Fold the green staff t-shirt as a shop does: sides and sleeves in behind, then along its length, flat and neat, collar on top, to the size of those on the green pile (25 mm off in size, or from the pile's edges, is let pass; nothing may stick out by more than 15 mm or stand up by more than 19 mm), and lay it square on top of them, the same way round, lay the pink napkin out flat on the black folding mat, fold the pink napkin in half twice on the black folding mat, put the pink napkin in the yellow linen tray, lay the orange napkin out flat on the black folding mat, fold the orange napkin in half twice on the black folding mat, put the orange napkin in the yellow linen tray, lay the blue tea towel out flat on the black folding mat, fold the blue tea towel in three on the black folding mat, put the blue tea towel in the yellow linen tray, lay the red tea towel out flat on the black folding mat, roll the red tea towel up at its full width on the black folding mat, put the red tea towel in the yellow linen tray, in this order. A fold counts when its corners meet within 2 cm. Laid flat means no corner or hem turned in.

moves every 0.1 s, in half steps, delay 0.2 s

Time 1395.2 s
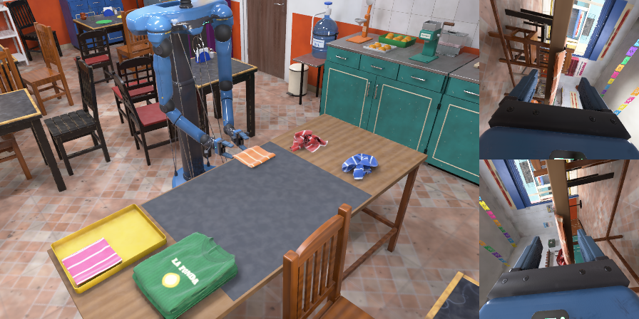C534 R481790707577500436500600500070e379736761 L503791727551501414500400500080e467736836

R516502482 L516500480
R514500484500500500500 L514500482
R510500488 L510502488
R506502492500500500496 L506500492500500500496
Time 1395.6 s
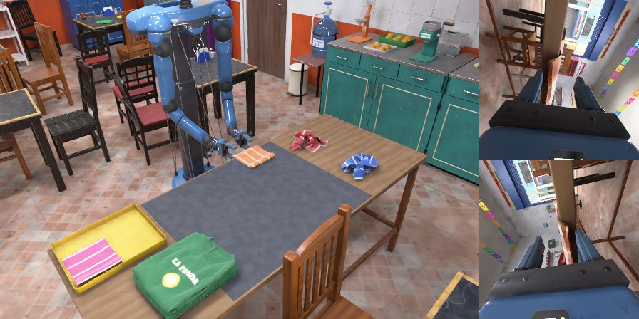C534 R485789701577500436500600500062e384736760 L508789721551500414500400500062e468736831

R502500496 L504500498
R500498498500500500496 L502498500500500500496
R498496498 L500496500
R498494500500500500496 L500496500500500500496
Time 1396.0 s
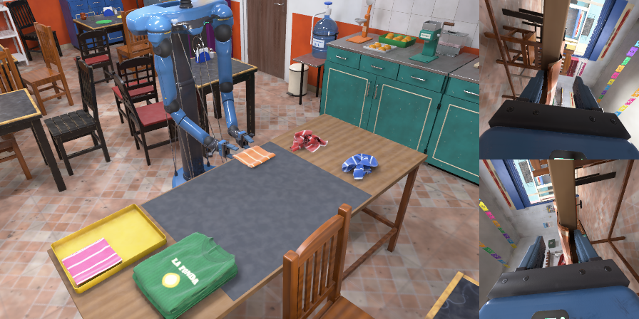C534 R487789699577500436500600500058e386736759 L509789719551500414500400500058e468736828

R500494500 L500496500
R500494500500500500496 L500494500500500500496
R500494500 L500494500
R500494500500500500492 L500494500500500500492
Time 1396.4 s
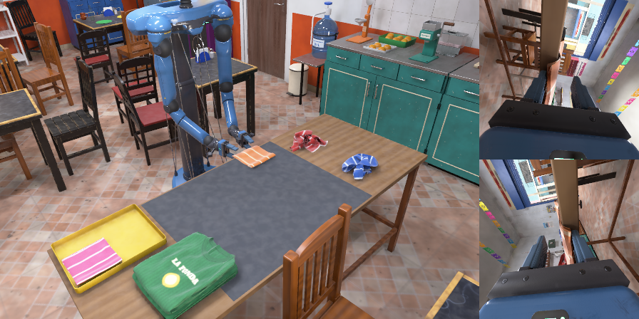C534 R487788699577500436500600500050e385736760 L509788719551500414500400500050e468736829

R500492502 L498494500
R498492502500500500494 L498494500500500500494
R500496500 L500494500
R502498498 L502496498
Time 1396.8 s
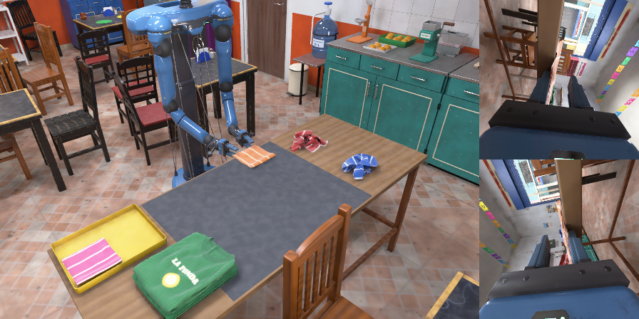C534 R487787699577500436500600500038e384736760 L509787719551501414500400500038e468736830

R504498496
R502500496500500500490 L502500498500500500490
R500504500 L502504498
R500508502500500500490 L500508498500500500490
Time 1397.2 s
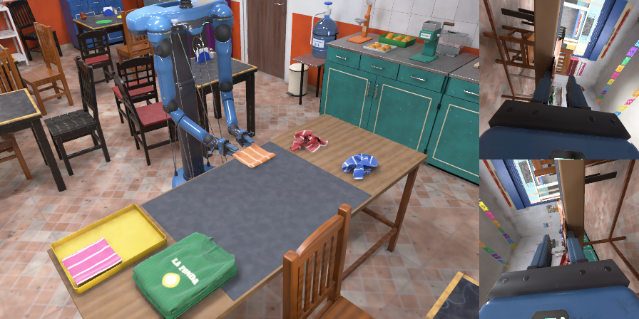C534 R487786699577500436500600500032e384736760 L509786719551501414500400500032e468736830

R500510502 L500510500
R500510500500500500488 L500510500500500500488
R500510500 L500508500
R500508500 L500508502
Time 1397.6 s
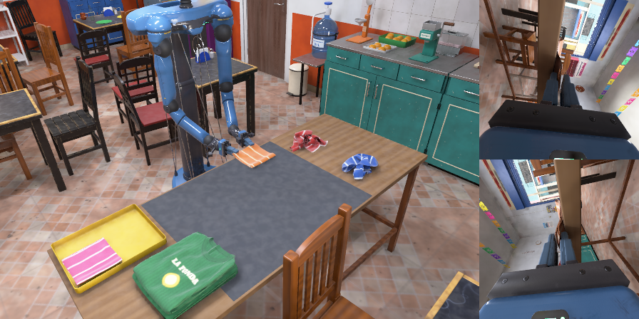C534 R487788699577500436500600500012e385736760 L510788718551500414500400500012e468736829

R500506500 L500506502
R500504500 L500502500
hold
R500500500
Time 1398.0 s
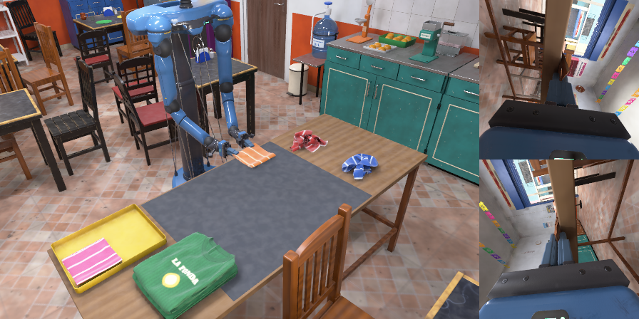C534 R487790699577500436500600500006e387736759 L510790718551500414500400500003e468736827

hold
hold
hold
hold
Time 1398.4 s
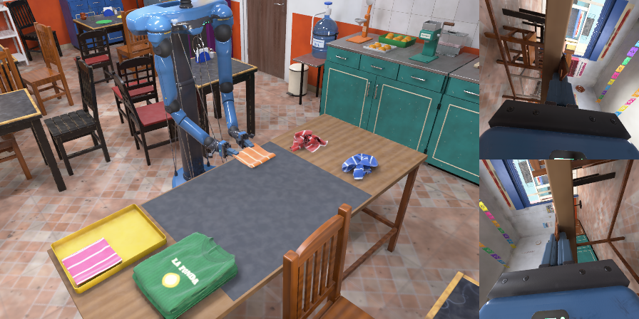C534 R487790699577500436500600500006e387736759 L510790718551500414500400500004e468736827

hold
R498498502
L498498500
hold
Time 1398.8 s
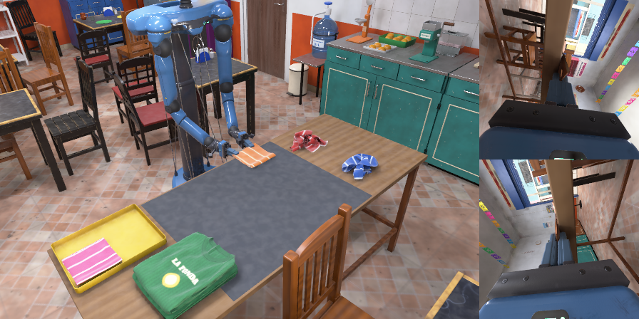C534 R487790699577500436500600500006e387736759 L510790718551500414500400500004e468736827

hold
hold
hold
hold
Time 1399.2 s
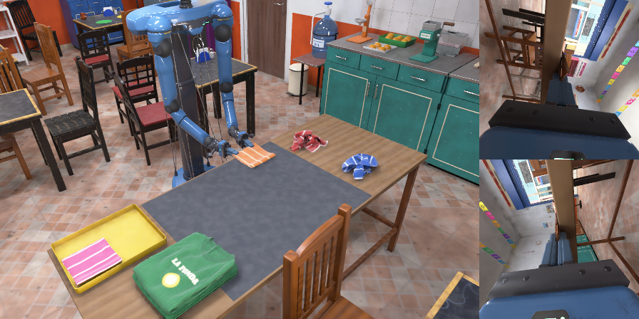C534 R487790699577500436500600500006e387736759 L509790718551501414500400500003e468736827

hold
hold
hold
hold
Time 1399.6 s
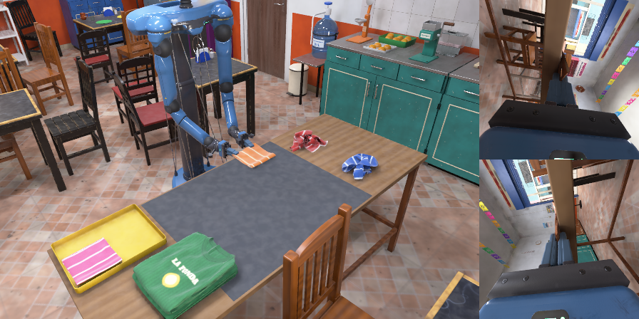C534 R487790699577500436500600500006e387736759 L509790718551501414500400500003e468736827

hold
hold
hold
hold
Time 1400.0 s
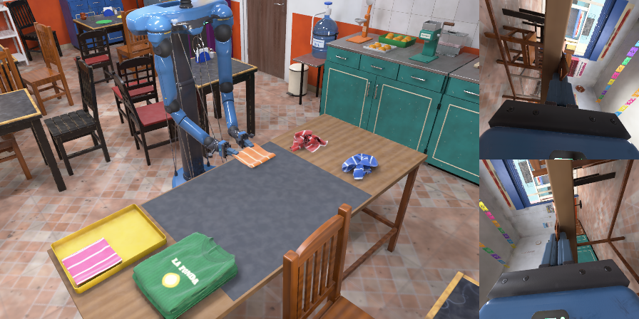C534 R487790699577500436500600500006e387736759 L509790718551501414500400500003e468736827

hold
hold
hold
hold
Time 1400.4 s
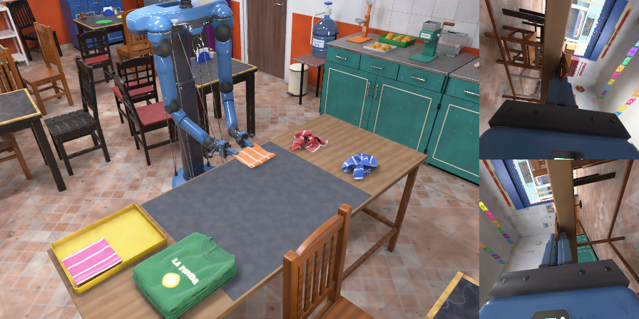C534 R487790699577500436500600500006e387736759 L509790718551501414500400500003e468736827

hold
hold
hold
hold
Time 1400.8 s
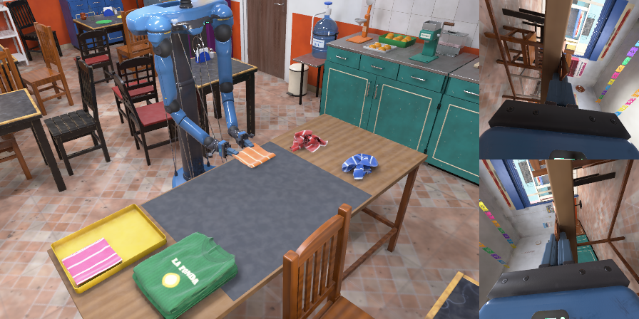C534 R487790699577500436500600500006e387736759 L509790718551501414500400500003e468736827

hold
hold
hold
hold
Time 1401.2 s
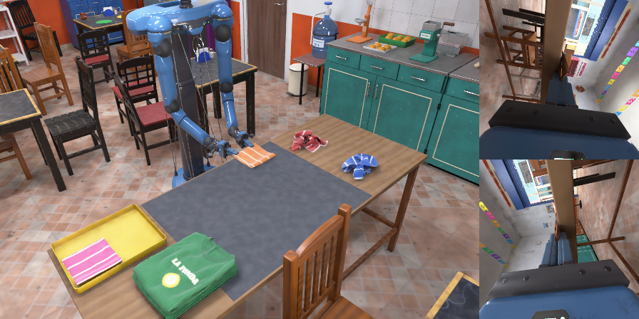C534 R487790699577500436500600500006e387736759 L509790718551501414500400500003e468736827

hold
hold
hold
hold
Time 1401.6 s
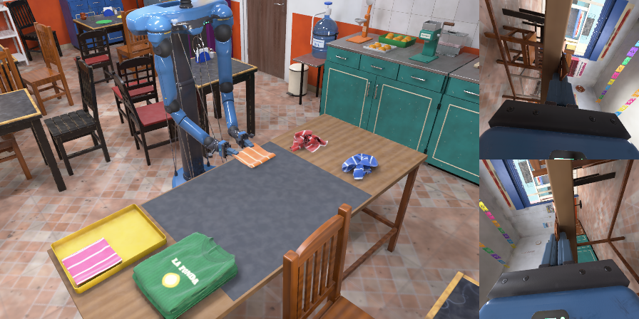C534 R487790699577500436500600500006e387736759 L509790718551501414500400500003e468736827

hold
hold
hold
hold
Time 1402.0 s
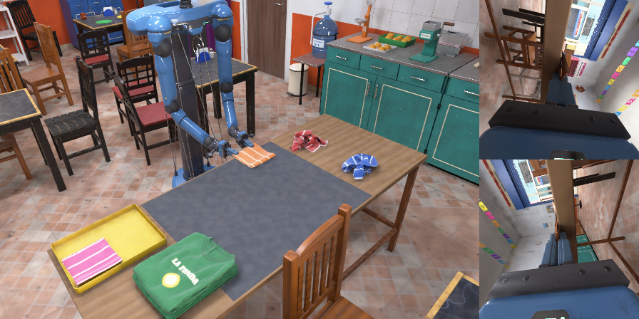C534 R487790699577500436500600500006e387736759 L509790718551501414500400500003e468736827

hold
hold
hold
R498480500506500506500 L500482502506500504500
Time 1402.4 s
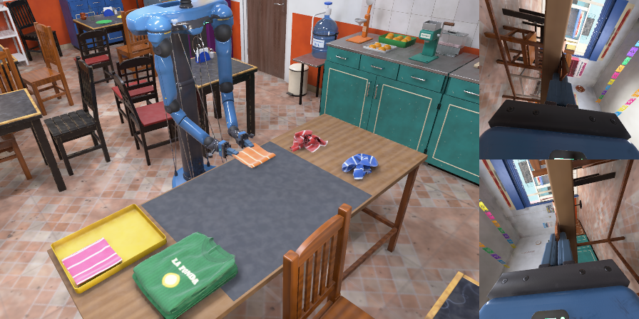C534 R487790699577500436500600500006e387736759 L509790718551501414500400500003e468736827

R496460502512502510500 L498462504512498510500
R494454506514500512500 L498452506514498512500
R496456504512500512500 L498454502512500512500
R500460500510500510500 L500462500512502510500
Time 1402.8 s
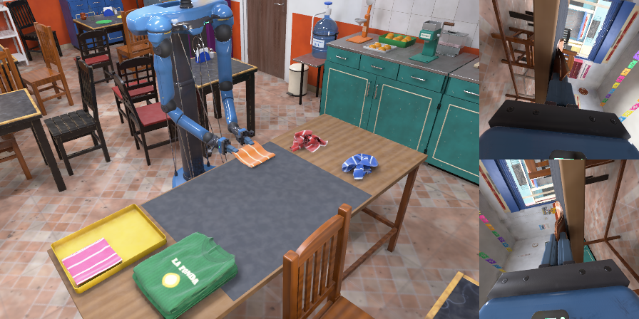C534 R487784699576508436495600506006e381736761 L509785719551508415505400494003e467736833

R502468498510500508500 L502470500512500508500
R500470498510500508500 L504472500510500508500
R500472500510500508500 L502472498508500508500
R500474500510500508500 L500472498508500508500
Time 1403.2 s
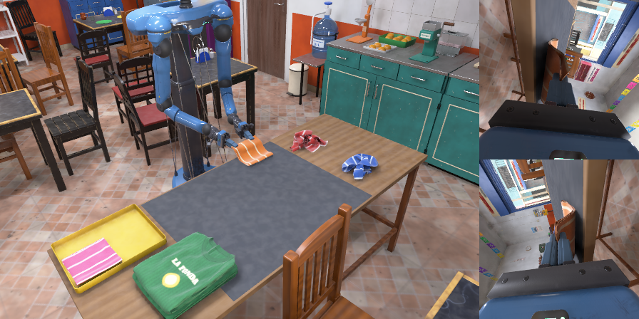C534 R486776699576519437487598515006e374735764 L509776719550520416513402485004e466735841

R502472498510500508500 L500472500510500508500
R502470498510500510500 L502468498512500508500
R502468496510500510500 L504466496512500510500
R504464494512500510500 L504462494514500510500
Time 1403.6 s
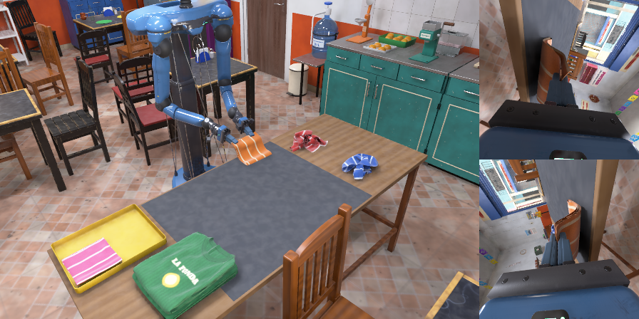C534 R486770699574528439482596522006e372735766 L510770719548528417519404478004e465735843

R506460492514500512500 L502456494514500512500
R506456494516500514500 L504456494516500512500
R506452494516500514500 L506456494516500512500
R508452492516500512500 L506456490514500514500
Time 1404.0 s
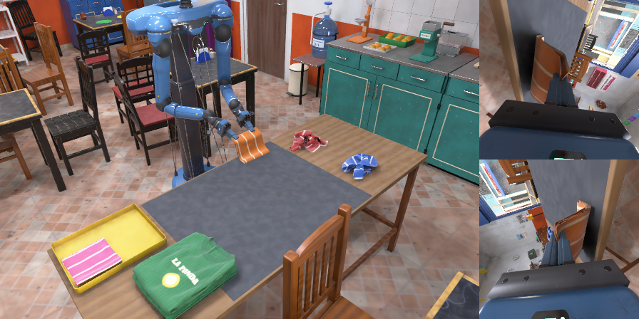C534 R487761698571540442474591531006e373735766 L511761718545540421527409469004e465735842

R510454488514500512500 L508456488514500514500
R512456486514500512500 L510458488516500512500
R514456486516500512500 L510458486516500512500
R516456486516500514500 L514456482514500512500
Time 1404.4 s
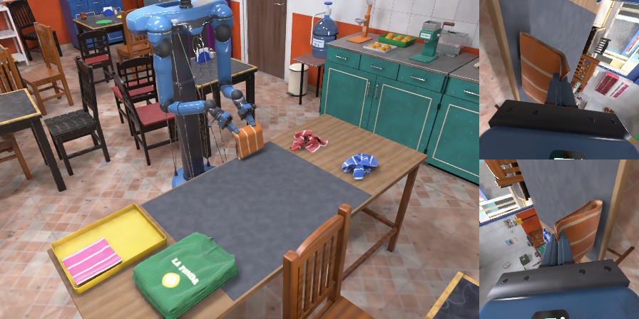C534 R489751696567553448465584541006e379736763 L512751715541553426535416459004e466736836

R518456484514500514500 L518454480514500512500
R520458480514500512500 L518456478516500512500
R520460474516500512500 L518458476516500514500
R522466474516500512500 L520462474516500514500
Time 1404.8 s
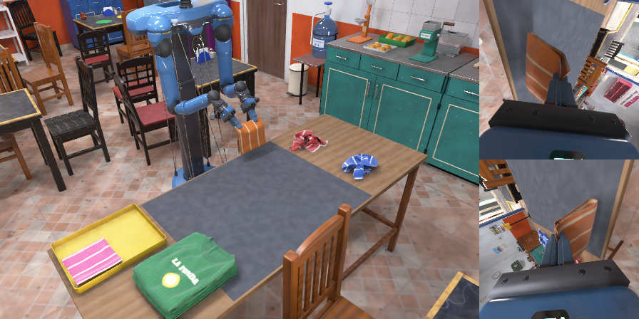C534 R493741692561565455457575550006e392736756 L515741711535565432543425450003e470736823

R522470474514500512500 L520468474516500512500
R524472472512500512500 L524472472514500510500
R529474468512500510500 L529474468512500510500
R527478468512500510500 L530480470510500510500
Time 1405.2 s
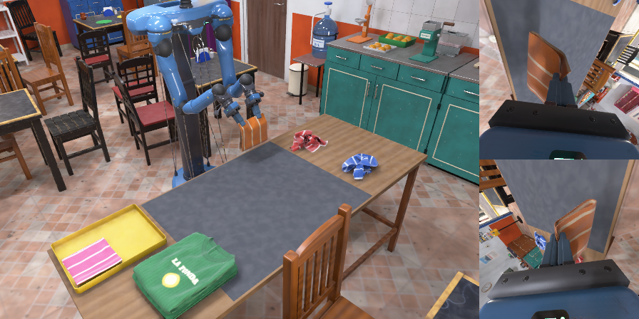C534 R498734686555575463451565558006e406733746 L520734706528575441549436442003e477732806

R522484474510500510500 L524488474510500508500
R514492484506500506500 L514492484506500506500
R504496494
L500498502
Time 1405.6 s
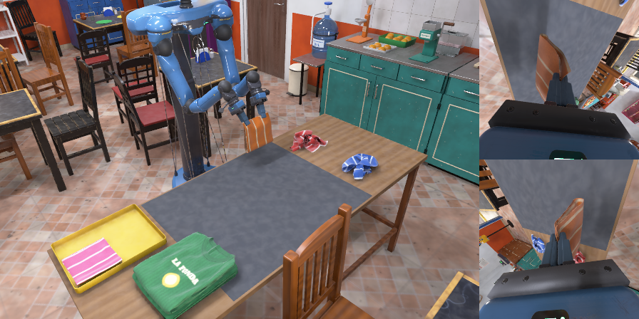C534 R503730680549581469446556563006e419727737 L526730699523581447553444437003e484727793

L498498502
hold
hold
hold
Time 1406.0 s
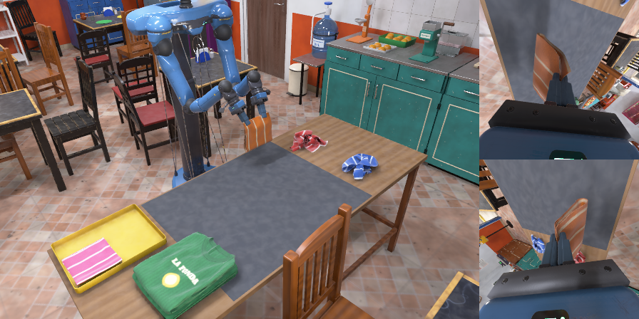C534 R503730680549582469446556563006e420726736 L526730699522582447554444437003e485726791

R502502500 L500502498
hold
hold
hold
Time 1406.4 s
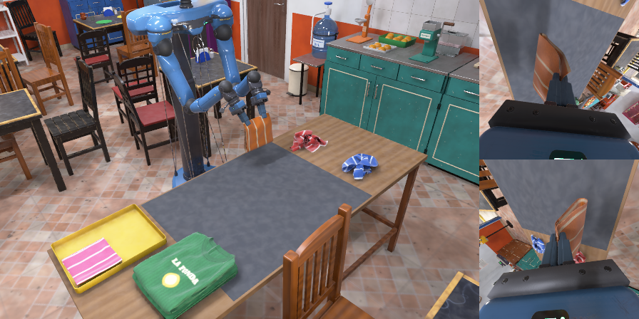C534 R504730680549582469446556563006e420726736 L526730699522582447554444437003e485726791

hold
hold
hold
hold
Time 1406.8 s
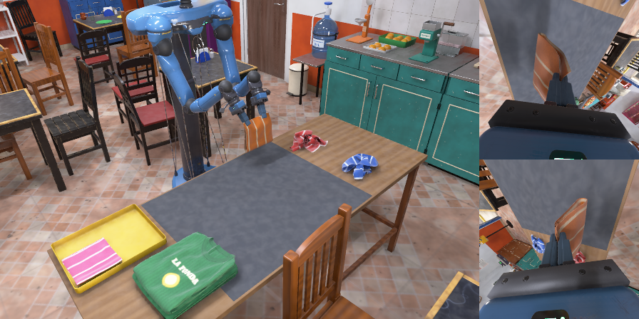C534 R504730680549582469446556563006e420726736 L526730699522582447554444437003e485726791

hold
hold
hold
hold
hold
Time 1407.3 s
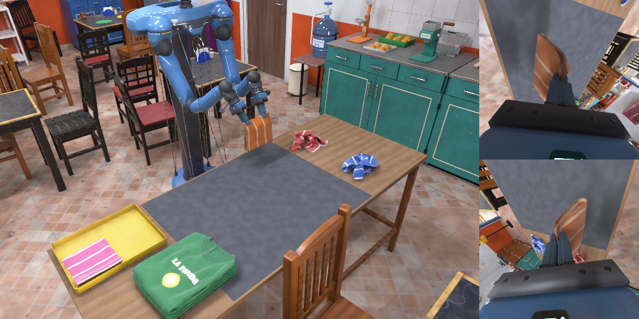C534 R504730680549582469446556563006e420726736 L526730699522582447554444437003e485726791

hold
hold
hold
hold
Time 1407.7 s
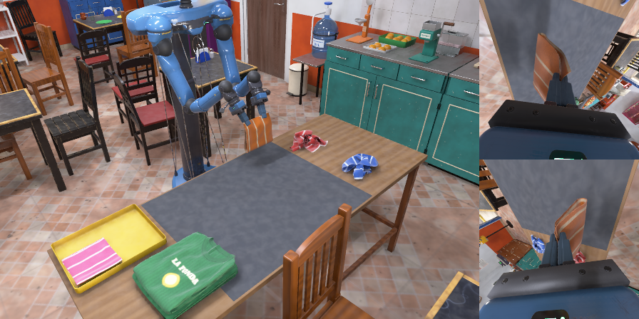C534 R504730680549582469446556563006e420726736 L526730699522582447554444437003e485726791

hold
hold
hold
hold
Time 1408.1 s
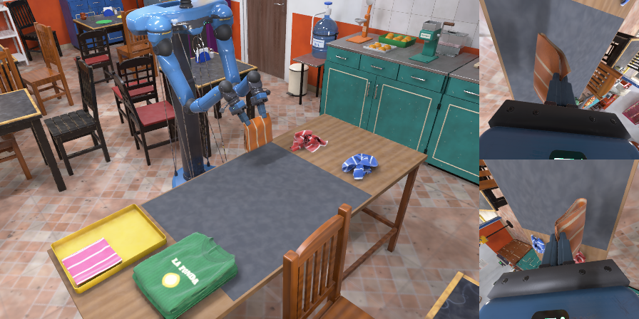C534 R504730680549582469446556563006e420726736 L526730699522582447554444437003e485726791

hold
hold
hold
hold
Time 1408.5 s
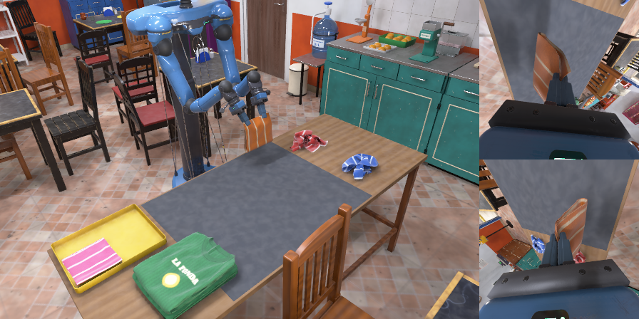C534 R504730680549582469446556563006e420726736 L526730699522582447554444437003e485726791

hold
hold
hold
hold
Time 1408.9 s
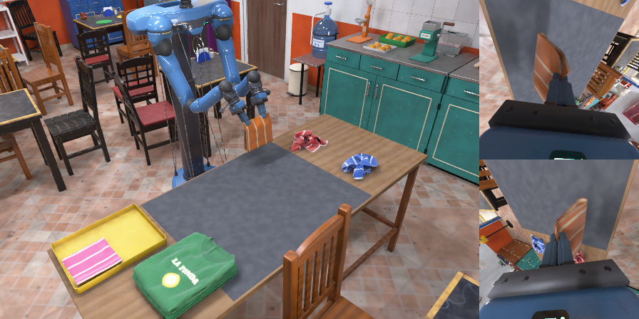C534 R504730680549582469446556563006e420726736 L526730699522582447554444437003e485726791

hold
hold
hold
hold
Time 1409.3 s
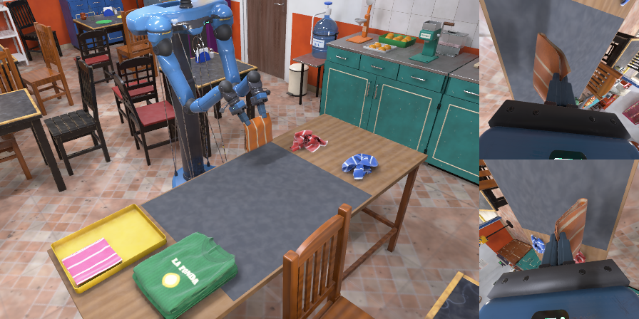C534 R504730680549582469446556563006e420726736 L526730699522582447554444437003e485726791

hold
hold
hold
hold
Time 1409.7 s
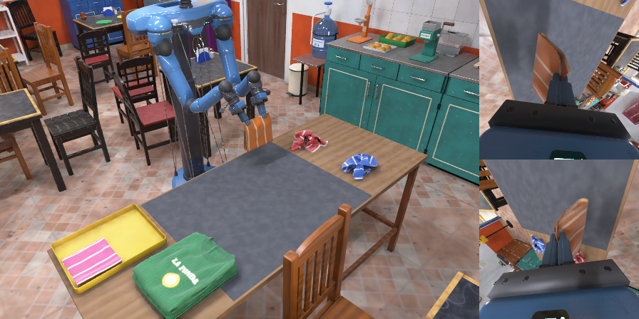C534 R504730680549582469446556563006e420726736 L526730699522582447554444437003e485726791

hold
hold
hold
hold
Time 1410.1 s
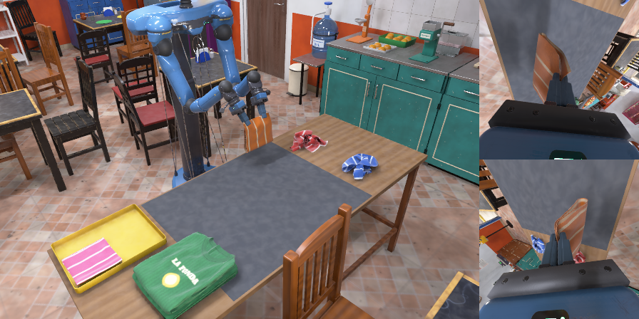C534 R504730680549582469446556563006e420726736 L526730699522582447554444437003e485726791

hold
hold
hold
hold
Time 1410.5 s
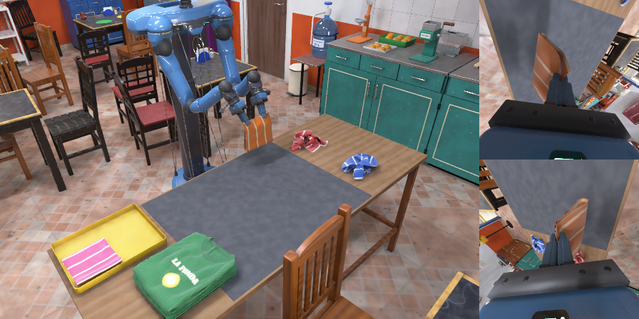C534 R504730680549582469446556563006e420726736 L526730699522582447554444437003e485726791

hold
hold
hold
hold
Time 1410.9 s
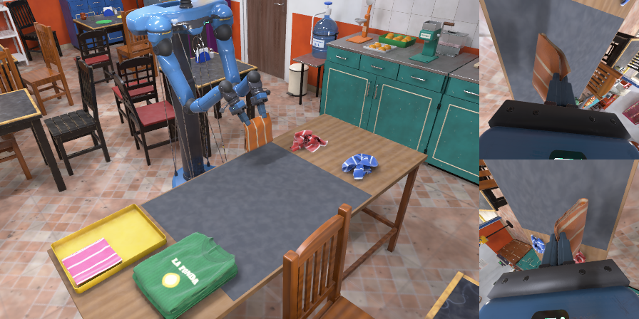C534 R504730680549582469446556563006e420726736 L526730699522582447554444437003e485726791

hold
hold
hold
B500497500
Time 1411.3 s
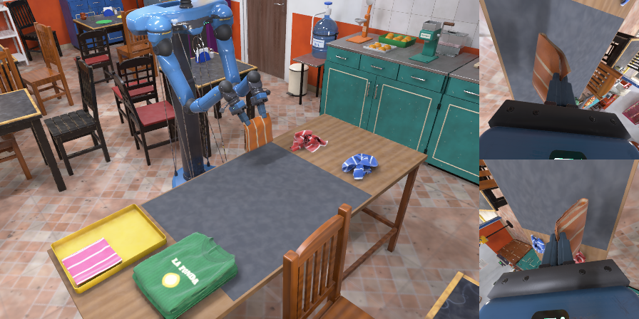C534 R504730680549582469446556563006e420726736 L526730699522582447554444437003e485726791

B501491500
B503486500
B504481500
B504476500
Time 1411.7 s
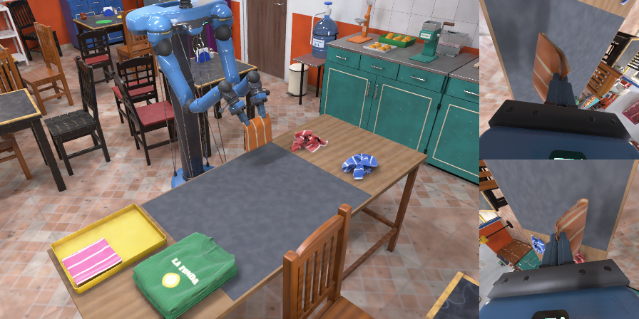C534 R503730679549582469446556563006e419726735 L525730698522582446554444437003e484726790

R498500496 B505471500
B506466500
B507462500
B508458500
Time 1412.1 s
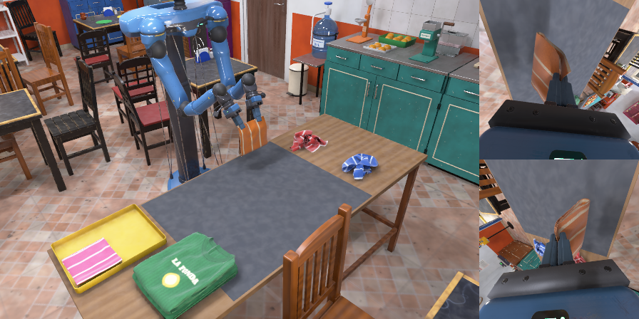C534 R495730669549582469446556563006e412726727 L517730688522582447554444437003e477726782

B509453500
B510449500
B510446499
B510443499
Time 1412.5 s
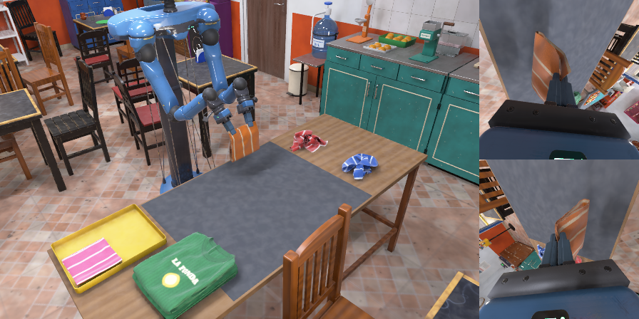C534 R483730654549582469446556563006e400726712 L505730673522582447554444437003e466726767

B511440500
B512437500
B512434500
B513432500
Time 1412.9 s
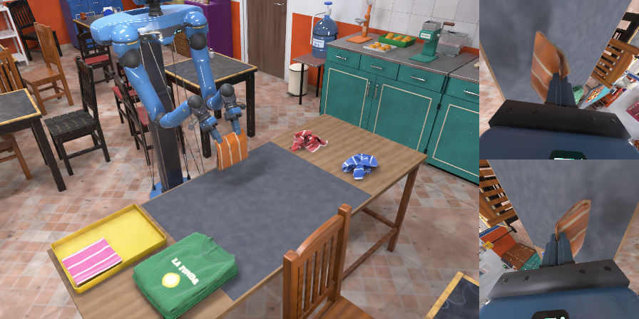C534 R466730633549582469446556563006e384726692 L488730652522582447554444437003e450726747

B513430500
B513430499
B513429499
B513428500
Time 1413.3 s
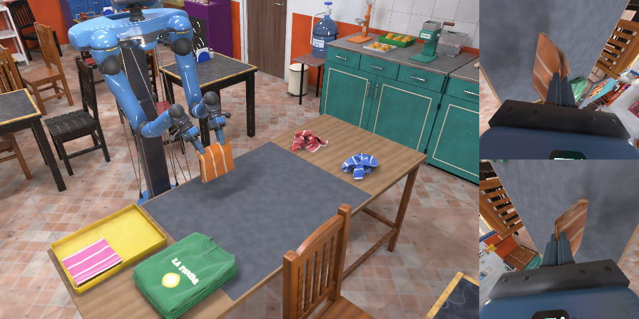C534 R446730609549582469446556563006e365726668 L468730628522582447554444437003e430726723

B513428500
B514429500
B513430500
B513430500
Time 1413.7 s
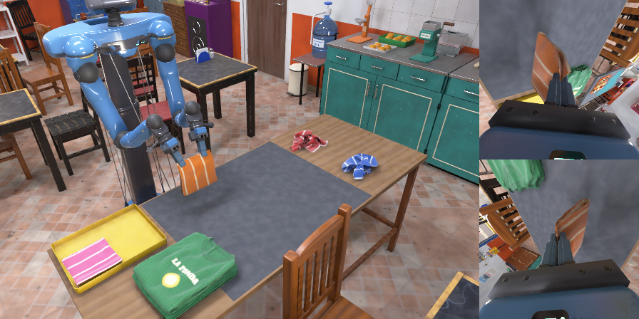C534 R425730584549582469446556563006e344726643 L447730603522582447553444437003e410726698

B513431499
B513433499
B512435500
B511438500
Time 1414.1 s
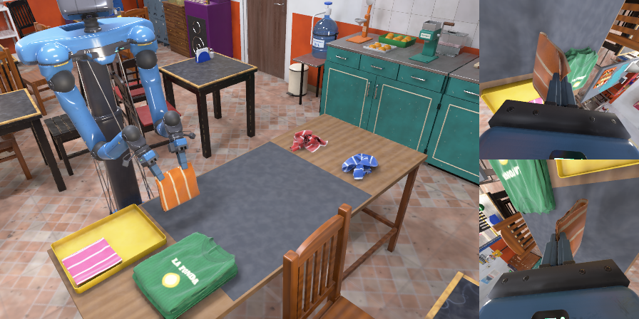C534 R405730559549582469446556563006e324726618 L428730578522582447553444437003e390726674

B511441500
B510444500
L500498502500500500500 B510448500
B509451500
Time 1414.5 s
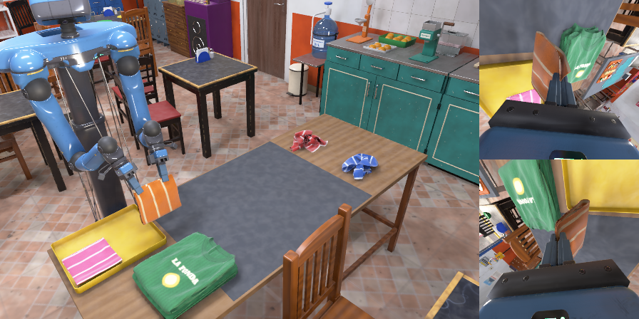C534 R388730537549582469446556563006e306726596 L410730556522582447553444437003e372726652

L502498502 B508455500
B507460500
B507464499
B506468500
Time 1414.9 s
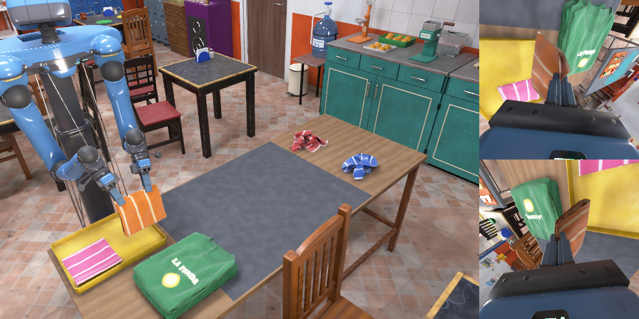C534 R374730521549582469446556563006e292726579 L396730540522582447553444436003e358726634

B505473500
B504478500
B503483500
B502489500
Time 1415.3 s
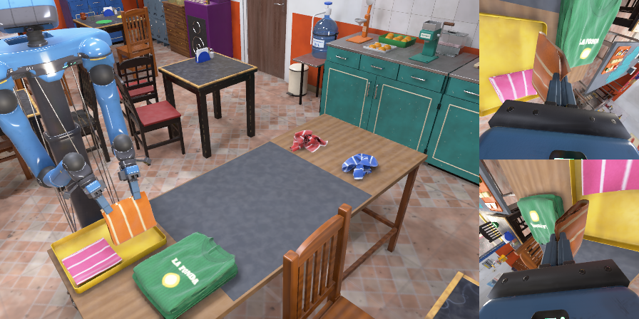C534 R365730510549582469446556563006e283726568 L388730529522582447553444436003e349726623

B501494500
hold
hold
hold
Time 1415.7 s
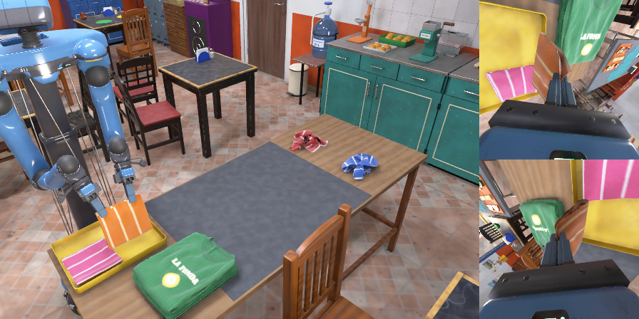C534 R363730507549582469446556563006e279726564 L385730526522582447553444436003e345726619

hold
hold
hold
hold
